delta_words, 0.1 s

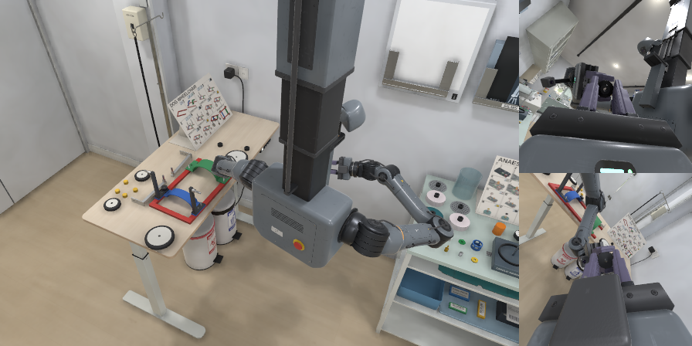R 275 1100 1303, -92 17 36, 4 -86 51, 27. L 259 1108 1321, 55 -73 -41, -80 -33 -49, 27. Base. Camera 2228, 0 66 75, 100 1 0

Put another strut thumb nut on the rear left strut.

R tipaway 0 close 27 L right 0 open 16 B500500500
